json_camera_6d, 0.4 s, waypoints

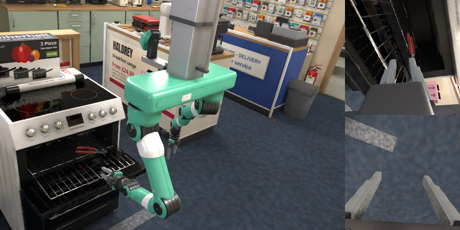R -8 270 2015, -14 87 47, 50 -35 79, 80. L -342 284 1470, -67 -18 72, 15 -98 -10, 24. Base. Camera 1623, 13 -88 -45
{"right": {"position": [-0.008, 0.270, 2.015], "rotation": [-0.854, -0.343, 0.392, 0.503, -0.345, 0.793], "gripper": 0.080}, "left": {"position": [-0.342, 0.284, 1.470], "rotation": [-0.725, -0.038, -0.687, 0.150, -0.983, -0.105], "gripper": 0.024}, "base": [0.000, 0.000, 0.000]}

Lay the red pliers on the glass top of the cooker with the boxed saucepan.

{"right": {"position": [-0.008, 0.270, 2.015], "rotation": [-0.853, -0.344, 0.392, 0.503, -0.345, 0.793], "gripper": 0.080}, "left": {"position": [-0.345, 0.262, 1.482], "rotation": [-0.671, -0.203, -0.713, 0.330, -0.943, -0.042], "gripper": 0.036}, "base": [0.000, 0.000, 0.000]}
